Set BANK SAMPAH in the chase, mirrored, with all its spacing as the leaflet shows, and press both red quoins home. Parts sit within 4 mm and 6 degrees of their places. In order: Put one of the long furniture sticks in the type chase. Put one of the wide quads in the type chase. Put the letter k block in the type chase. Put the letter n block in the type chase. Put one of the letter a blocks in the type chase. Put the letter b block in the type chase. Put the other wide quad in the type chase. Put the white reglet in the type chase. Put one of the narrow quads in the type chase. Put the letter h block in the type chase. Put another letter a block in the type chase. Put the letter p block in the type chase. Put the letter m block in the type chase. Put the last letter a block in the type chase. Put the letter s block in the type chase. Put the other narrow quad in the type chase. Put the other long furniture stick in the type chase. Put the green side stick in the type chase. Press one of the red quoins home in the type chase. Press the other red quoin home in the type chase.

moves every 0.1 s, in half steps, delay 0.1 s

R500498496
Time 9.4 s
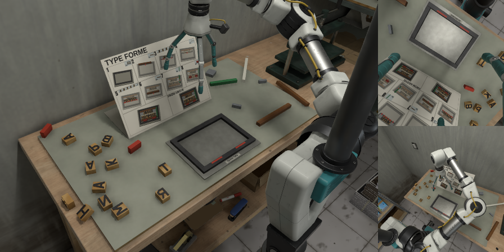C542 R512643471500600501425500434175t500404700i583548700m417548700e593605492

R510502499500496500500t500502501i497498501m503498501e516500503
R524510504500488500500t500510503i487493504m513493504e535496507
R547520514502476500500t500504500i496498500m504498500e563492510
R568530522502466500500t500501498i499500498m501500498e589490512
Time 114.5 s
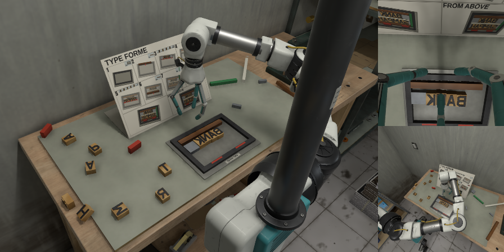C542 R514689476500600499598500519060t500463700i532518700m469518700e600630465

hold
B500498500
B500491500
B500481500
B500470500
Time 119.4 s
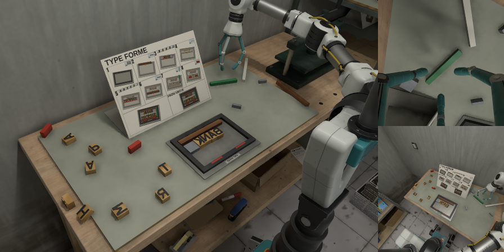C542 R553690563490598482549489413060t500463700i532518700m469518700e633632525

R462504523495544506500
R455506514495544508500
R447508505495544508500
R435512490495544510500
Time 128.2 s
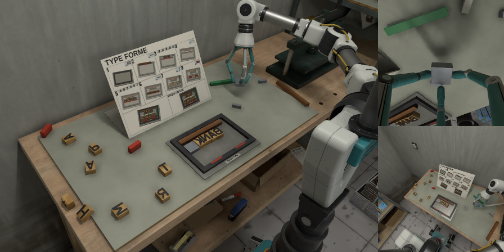C542 R568692534501594465589483457034t500473699i522516700m486508697e648638526

R506498454500456500500t500503499i498493499m495503501e490492501
R502498456500456500500i498494499m496502501e488482501
R500496454500454500500t500503500i498496499m497502501
R498496454500454500500t500505499i495494498m501500500e482478500
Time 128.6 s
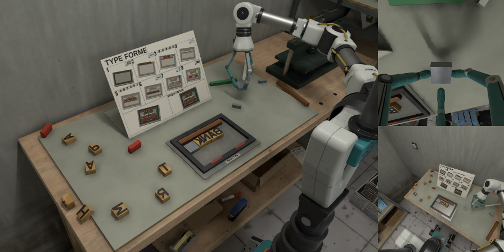C542 R570692528509594467597484481040t500472699i525515700m481511698e647636526

R496496453500454500500t500507499i492493498m503498499e480476500
R492498453500456500500i493493498e478470498
R490498455500456500500t500505499i494493498m500499500e474468498
R488498455500456500500t500504499i496494499m498501501e472466497
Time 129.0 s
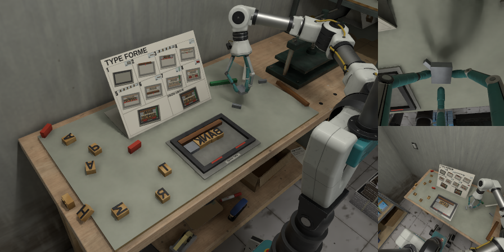C542 R570692521518594470598484507037t500473700i524515700m483510698e644632526

R486500453500454500500t500503499i497495499m497502501
R484498454500456500500i498496499m497502500
R482496452500454500500t500502499m497502500e464480495
R482498452500456500500t500504499i496495499m500501500e463472492
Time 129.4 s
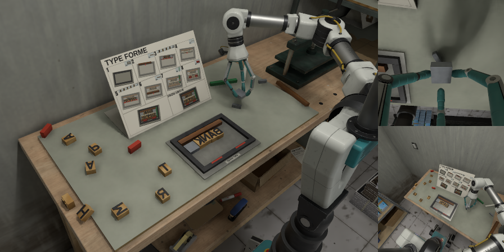C542 R568692514525594476593484532041t500472699i525515700m480511698e639628525

R480498452500454500500t500507499i491492497m505497499
R478500454500456500500t500509498i488491496m508495498
R478500454500456500500e461480492
R478500454500456500500t500507499i492491498m501499500e461470488
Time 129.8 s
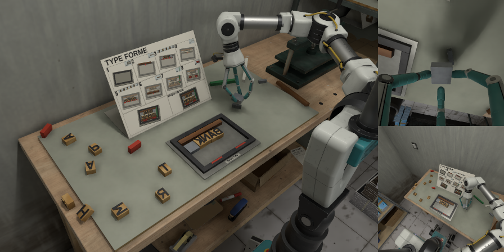C542 R565692507531594483582483555035t500473699i523516699m486508697e632624524

R480498452500454500500t500505499i496491499m497502501
R480496452500454500500t500504499i498492499m495503501
R481500450500454500500t500503499i498494499m495503501
R478500452500456500500t500503500i497496499m496502501
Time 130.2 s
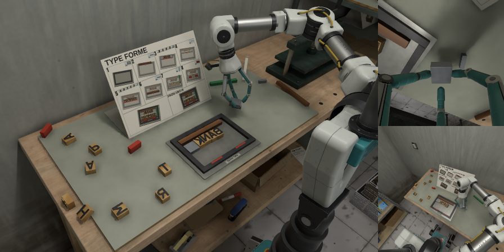C542 R562692500534594492564483575038t500472699i525514700m483510698e625619522

R478500454500456502500t500504499i494495498m499500500
R480498452500456502500t500507498i491493497m504498499e465488487
R482498452500454500500m504498499e463476484
R482498454500458500500i492491498e464464481
